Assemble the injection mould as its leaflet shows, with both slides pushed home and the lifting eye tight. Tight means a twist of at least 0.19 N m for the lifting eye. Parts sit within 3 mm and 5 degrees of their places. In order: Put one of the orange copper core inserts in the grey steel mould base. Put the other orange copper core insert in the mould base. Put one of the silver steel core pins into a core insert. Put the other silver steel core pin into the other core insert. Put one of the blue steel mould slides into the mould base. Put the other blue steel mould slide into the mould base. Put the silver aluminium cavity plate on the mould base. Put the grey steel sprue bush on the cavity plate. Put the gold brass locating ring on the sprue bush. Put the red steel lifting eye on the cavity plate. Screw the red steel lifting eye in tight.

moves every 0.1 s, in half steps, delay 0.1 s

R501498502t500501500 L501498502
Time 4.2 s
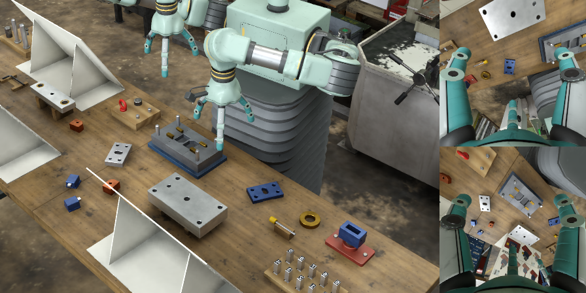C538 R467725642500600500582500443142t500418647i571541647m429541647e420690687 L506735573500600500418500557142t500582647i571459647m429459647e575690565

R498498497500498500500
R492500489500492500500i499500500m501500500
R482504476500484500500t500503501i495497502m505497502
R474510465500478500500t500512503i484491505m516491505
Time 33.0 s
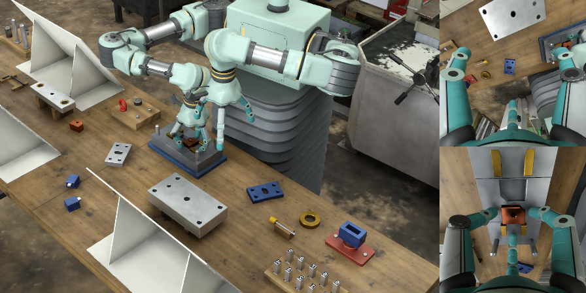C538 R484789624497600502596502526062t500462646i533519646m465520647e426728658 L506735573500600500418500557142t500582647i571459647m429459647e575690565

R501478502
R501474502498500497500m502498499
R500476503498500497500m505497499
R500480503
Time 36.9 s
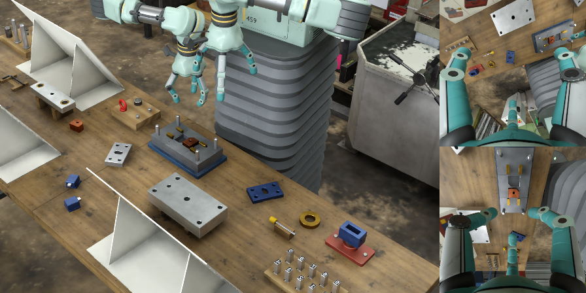C538 R481747624500600501594500533061t500462646i533519646m466519647e422688664 L506698573500600500418500557142t500582647i571459647m429459647e575652565

R438504517500456500500
R434506519500452500500
R433508521500450500500
R433508521500452500500
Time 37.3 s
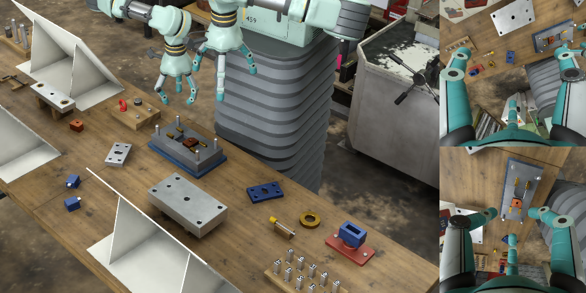C538 R471749627500600500583500555061t500462646i533519646m466519647e417686674 L506698573500600500418500557142t500582647i571459647m429459647e575652565

R432508519500452500500
R433508518500452500500
R436508518498450501500
R436510518498450501500
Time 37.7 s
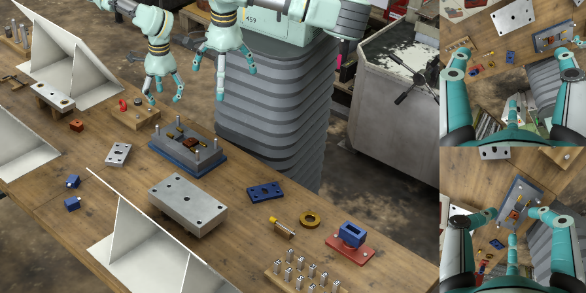C538 R459751630501600500565499576061t500462646i533519646m466519647e414684685 L506698573500600500418500557142t500582647i571459647m429459647e575652565

R436510518498450501500
R437510520500452500500
R437508520501452502500
R440510520501452502500
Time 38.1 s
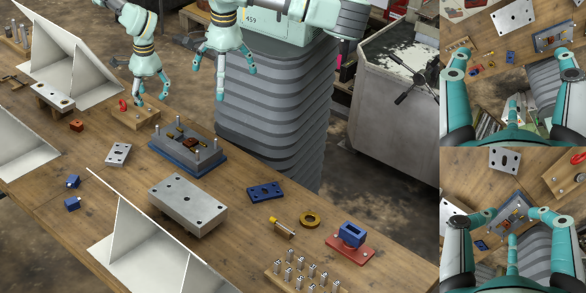C538 R448753633501600500541500591061t500462646i533519646m466519647e412683693 L506698573500600500418500557142t500582647i571459647m429459647e575652565

R442512519500450500500
R442512519500450500500
R442512519498452501500
R443512521498452501500
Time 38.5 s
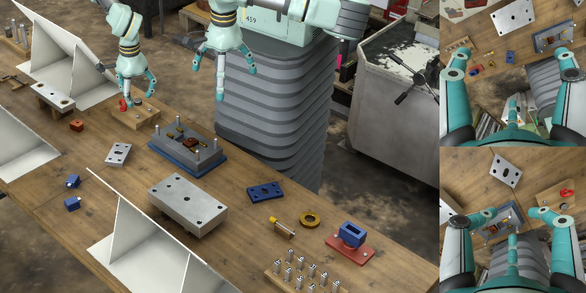C538 R438755636501600500513500599061t500462646i533519646m466519647e411683701 L506698573500600500418500557142t500582647i571459647m429459647e575652565

R442514523498452501500
R444514522500450500500
R444514522500450500500
R446514521500450500500
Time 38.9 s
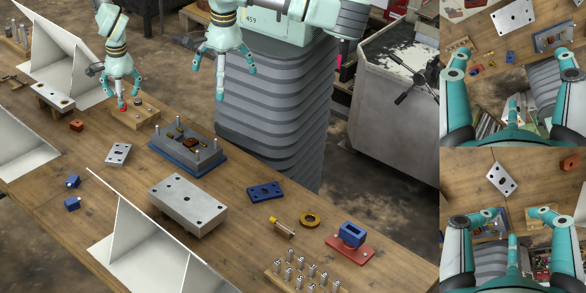C538 R428758640500600500485500599061t500462646i533519646m466519647e410683707 L506698573500600500418500557142t500582647i571459647m429459647e575652565

R447514523501452502500 L504498502
R447514523500452503500e500494517
R450516523498452501500
R450518523498450501500
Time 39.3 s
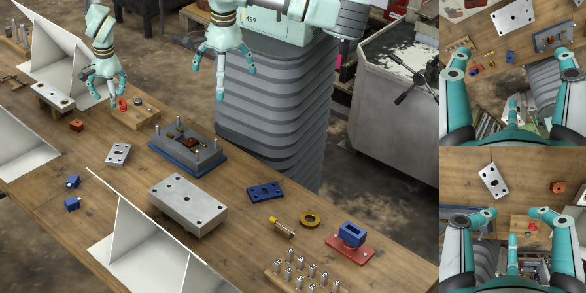C538 R418761643500600500458500591061t500462646i533519646m466519647e410682711 L506698574500600500418500557142t500582647i571459647m429459647e575652565

R450520523500450500500
R450520523500450500500
R448522524500452500500
R448522524500452500500
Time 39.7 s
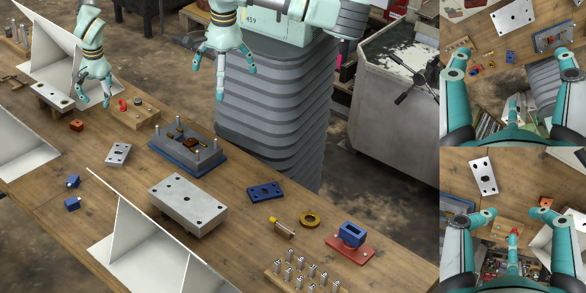C538 R410765647501600500434500575061t500462646i533519646m466519647e410683715 L506698574500600500418500557142t500582647i571459647m429459647e575652565

R448522524501452502500
R450522523501452502500
R451522522500450503500
R451524522498450501500
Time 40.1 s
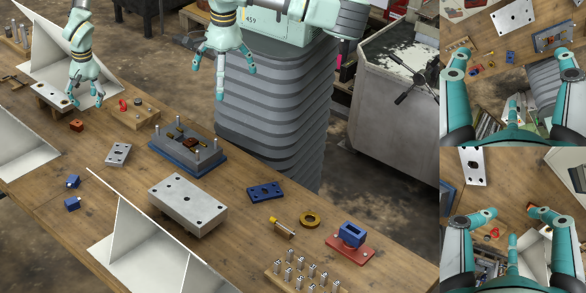C538 R400769651500600500416500554061t500462646i533519646m466519647e410685716 L506698574500600500418500557142t500582647i571459647m429459647e575652565

R453526520498450501500
R452526523500452500500
R454524522500452500500
R458520521500456500500
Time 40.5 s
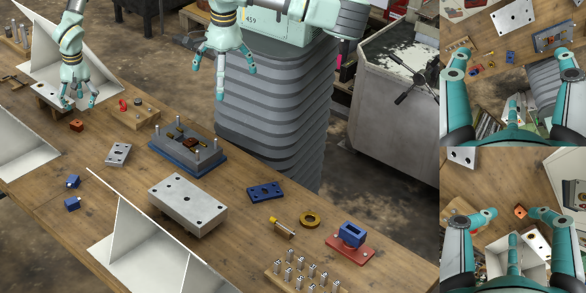C538 R392774654500600500404500528061t500462646i533519646m466519647e410687717 L506698574500600500418500557142t500582647i571459647m429459647e575652565

R464516519498462501500
R474512515500470500500
R482508513501478502500
R492504506501486502500
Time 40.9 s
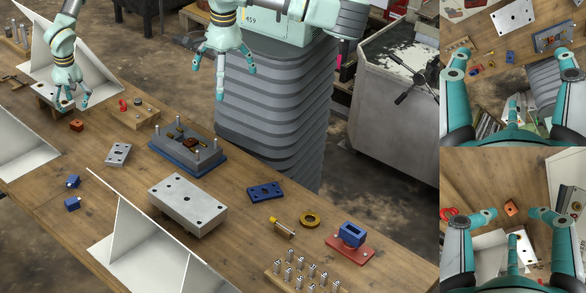C538 R386777657501600500400501507061t500462646i533519646m466519647e410688717 L506698574500600500418500557142t500582647i571459647m429459647e575652565

hold
hold
hold
R504496502
hold
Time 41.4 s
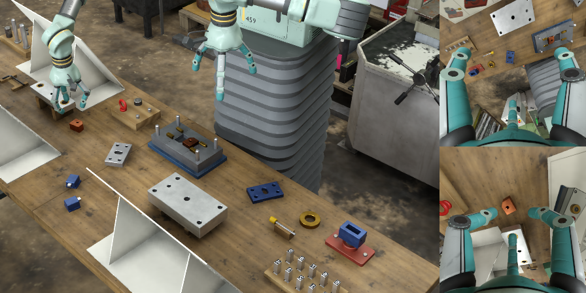C538 R385778658500600500400500503061t500462646i533519646m466519647e410688717 L506698574500600500418500557142t500582647i571459647m429459647e575652565

R504498502
R503504500
R504512499
R503520498
R503530498
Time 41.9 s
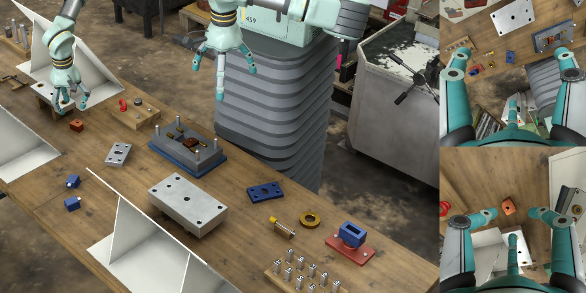C538 R385780658500600500400500503061t500462646i533519646m466519647e410689716 L506698574500600500418500557142t500582647i571459647m429459647e575652565

R502538499
R503542498
R503544498497500500500
R504544499
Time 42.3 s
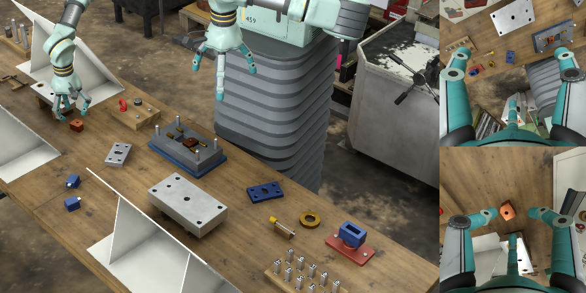C538 R385787657500600500400500503061t500462646i533519646m466519647e410693714 L506698574500600500418500557142t500582647i571459647m429459647e575652565

R506546501
R504544502
R503548508m498503500
R499538506
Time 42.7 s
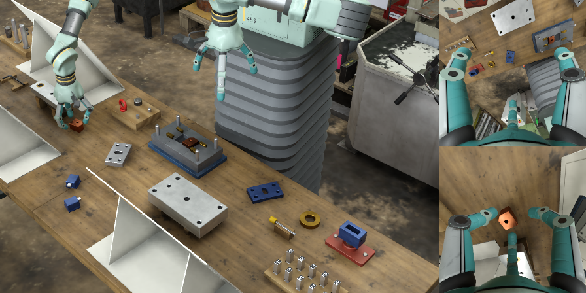C538 R385795656500600500400500503058t500462646i533519646m469516646e410697711 L506698573500600500418500557142t500582647i571459647m429459647e575652565

R500530507500498500500m497504500
R499518506m496504500
R501508504m496504500
R501502504
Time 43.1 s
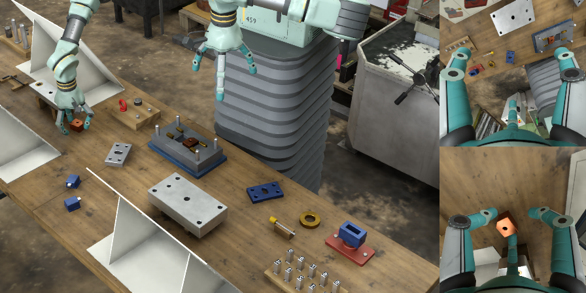C538 R385799657500600500400500502060t500462646i533519646m467519646e411699710 L506698574500600500418500557142t500582647i571459647m429459647e575652565

hold
Rt500501500i498499500m501500500
Rt500507499i491495498m509495498
Rt500513497i484491495m517490495
Rt500517495i479488492m521488492
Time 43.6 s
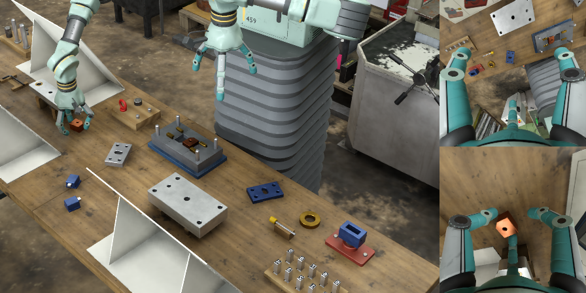C538 R385799657500600500400500502051t500466646i528516645m471517645e411700710 L506698574500600500418500557142t500582647i571459647m429459647e575652565

Rt500496501i505503502m496502502
Rt500494502m492502503
Rt500496502i504502505m493500503
Rt500505499i494496499m505495499
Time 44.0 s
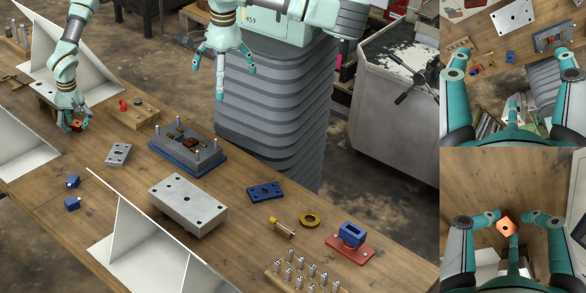C538 R385799657500600500400500502049t500466646i527516646m472517646e411700710 L506698574500600500418500557142t500582647i571459647m429459647e575652565

Rt500513496i483490494m516491494
Rt500518494i480489490m522487490
hold
Rt500516495i491495496m515484492
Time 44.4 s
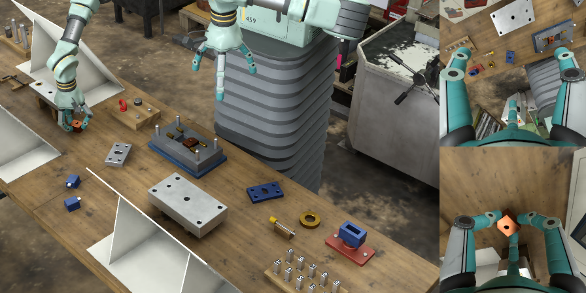C538 R385799657500600500400500502030t500471645i511506641m479517645e411700710 L506698574500600500418500557142t500582647i571459647m429459647e575652565

Ri493496497
Rm514483492
Rm515482492
hold
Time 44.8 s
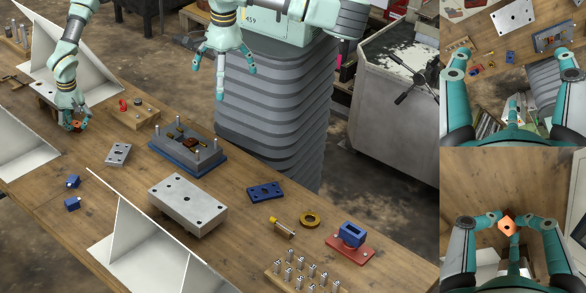C538 R385799657500600500400500502030t500471646i510506641m478517645e411700710 L506698574500600500418500557142t500582647i571459647m429459647e575652565

hold
Rm514481491
hold
hold
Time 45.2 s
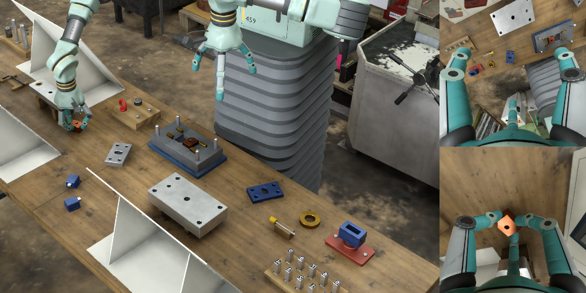C538 R385799657500600500400500502030t500471646i510506641m478516646e411700710 L506698574500600500418500557142t500582647i571459647m429459647e575652565

hold
Rt500516494m514480491
R506496501
hold
R506494501
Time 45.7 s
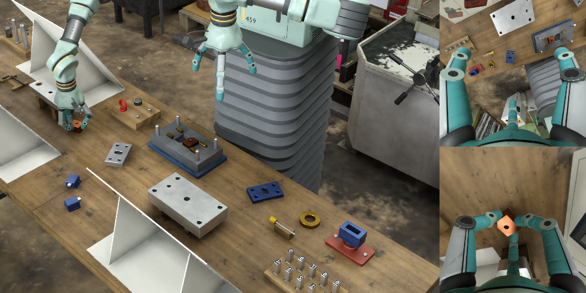C538 R385799657500600500400500502029t500471646i510506641m477515646e411700710 L506698574500600500418500557142t500582647i571459647m429459647e575652565

Ri495497497m514480491
hold
hold
R503492500
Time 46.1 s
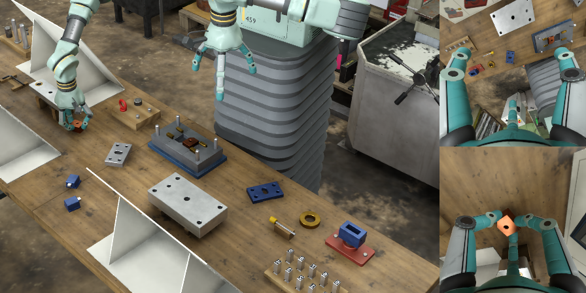C538 R385799657500600500400500502030t500471646i509506641m477515646e411700710 L506698574500600500418500557142t500582647i571459647m429459647e575652565

R506490501m514479490
R506486501
R506482501
R504480499i497497498
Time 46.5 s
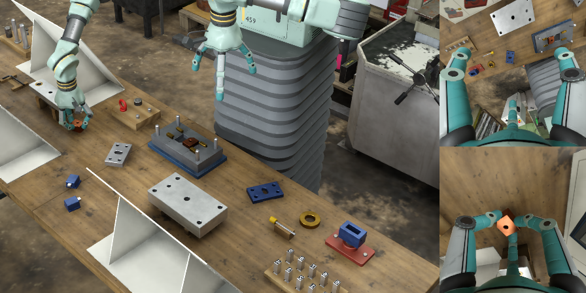C538 R386798657500600500400500502030t500470646i509506641m476514646e411699711 L506698574500600500418500557142t500582647i571459647m429459647e575652565

R506478498
R508476497
R508478497e500486493
R506482498
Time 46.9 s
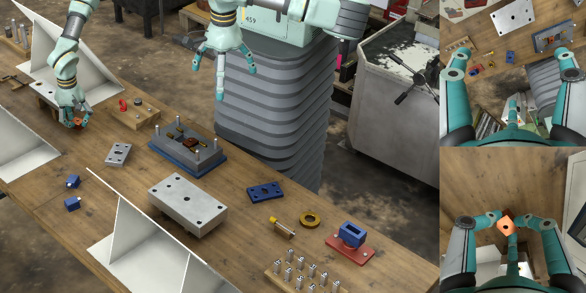C538 R386795657500600500400500502030t500470646i509505641m476514646e410697711 L506698574500600500418500557142t500582647i571459647m429459647e575652565

Ri498498499
hold
hold
R507484500500502500500
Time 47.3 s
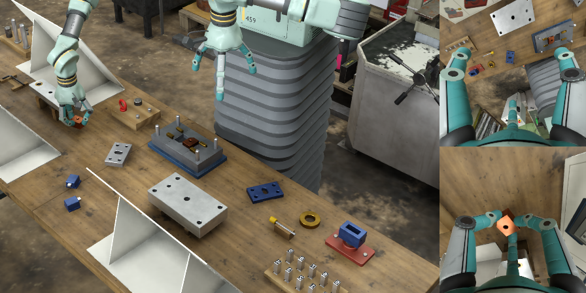C538 R386794656500600500400500502030t500470646i509505641m476514646e410696711 L506698574500600500418500557142t500582647i571459647m429459647e575652565

R510474497500504500500
R518456494500508500500
R524444495500510500500
R533432490500514500500
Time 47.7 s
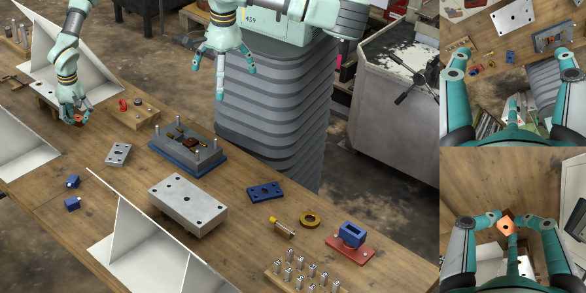C538 R388790656500600500400500505030t500470646i509505641m476514646e410693713 L506698574500600500418500557142t500582647i571459647m429459647e575652565

R540426487500520500500
R554430482500528500500
R564440479500534500500
R572454476500540500500
